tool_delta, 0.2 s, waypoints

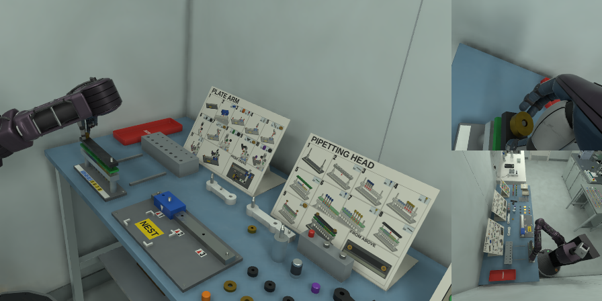R -464 658 1346, 1 100 -2, -15 2 99, 37, tips 12 15 105, 20 64 105, 5 64 106, -8 33 53, -18 33 49. Base. Camera 800, 3 45 89, 100 -7 0

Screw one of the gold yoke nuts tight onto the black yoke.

R499502499498501474499t500501500i500500500m500500500r500500502l500500501
